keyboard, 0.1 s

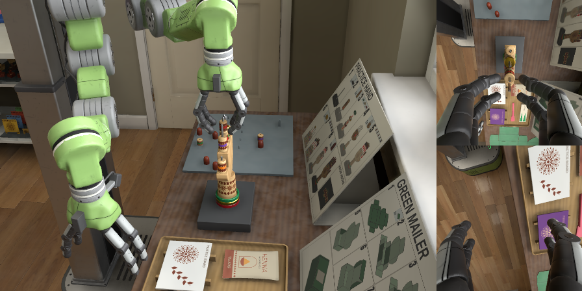R -250 636 639, 0 100 1, 94 1 -33, 126, tips 18 -74 147, 18 74 147, -18 74 147, -18 -74 147. L -15 500 886, 0 100 0, 99 0 -14, 30, tips 18 23 146, 18 -23 146, -18 -23 146, -18 22 146. Base. Camera 771, -2 53 85, 100 5 0

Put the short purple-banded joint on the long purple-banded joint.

L> d1 r8 w1
